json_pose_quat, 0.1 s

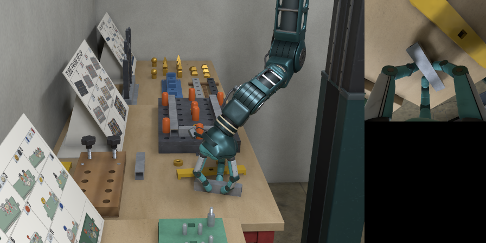R 286 221 -18, 0 0 -100, -97 -23 0, 30, tips 0 -22 151, 23 13 152, -19 11 151. Base. Camera 425 1305 599, -4 -93 -37, -100 4 1
{"arm": {"position": [0.286, 0.221, -0.018], "rotation": [0.000, 0.784, -0.621, 0.001], "gripper": 0.030, "thumb": [0.000, -0.022, 0.151], "index": [0.023, 0.013, 0.152], "middle": [-0.019, 0.011, 0.151]}, "base": [0.000, 0.000, 0.000]}

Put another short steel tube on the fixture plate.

{"arm": {"position": [0.286, 0.219, 0.006], "rotation": [0.000, 0.781, -0.624, 0.001], "gripper": 0.015, "thumb": [0.000, -0.018, 0.149], "index": [0.012, 0.007, 0.148], "middle": [-0.013, 0.007, 0.148]}}
